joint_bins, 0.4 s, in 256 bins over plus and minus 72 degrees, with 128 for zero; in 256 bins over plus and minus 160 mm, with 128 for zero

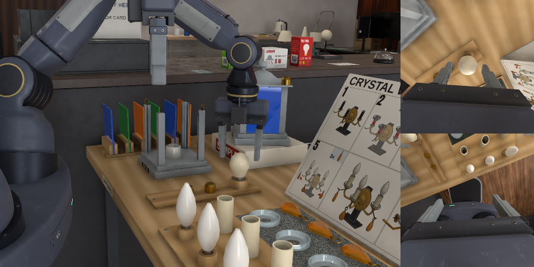R joints -15 15 30 98 -21 85 50, 344 -55 293, 0 0 -100, 0 -100 0, 110. L joints -9 42 0 85 -24 58 91, 532 153 87, 0 0 -100, 93 -37 0, 66. Torso joints 480. Base. Camera 321 -772 382, 13 96 -26, 99 -12 2

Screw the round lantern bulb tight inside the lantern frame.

128 128 128 128 128 128 128 255 129 131 127 129 127 123 128 152 128 128 128 128
